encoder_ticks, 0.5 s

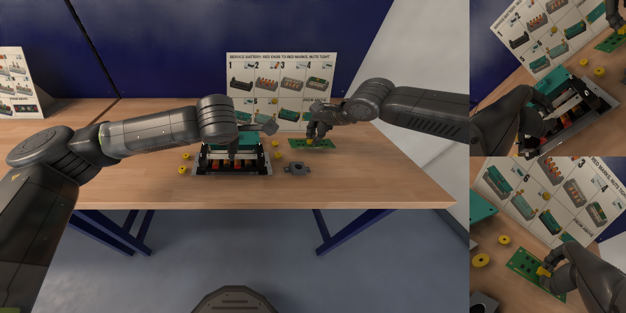R joints 126 53 -118 97 79 -55 48, 604 -280 56, 0 0 -100, 100 3 0, 11, tips 15 33 124, 23 59 125, 6 59 126, -10 43 56, -22 42 50. L joints 99 22 -78 108 54 -94 79, 520 9 65, 3 -1 -100, -100 5 -3, 7, tips 16 -34 124, 24 -56 125, 7 -55 126, -10 -43 56, -22 -42 51. Torso joints 179. Base. Head 0 36. Camera 166 -1 412, 70 0 -71, 0 -100 0
3487,2646,708,3149,2942,1426,2593,11,15,33,124,23,59,125,6,59,126,-10,43,56,-22,42,50,3173,2296,1156,3279,2662,975,2942,7,16,-34,124,24,-56,125,7,-55,126,-10,-43,56,-22,-42,51,179,0,0,2048,2049,2453

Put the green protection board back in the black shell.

3487,2646,708,3149,2942,1426,2593,0,16,52,117,22,49,121,6,49,120,-10,43,56,-21,41,51,3168,2295,1149,3274,2661,977,2948,0,17,-54,117,22,-48,122,5,-43,119,-11,-43,56,-21,-41,51,179,0,0,2048,2049,2453
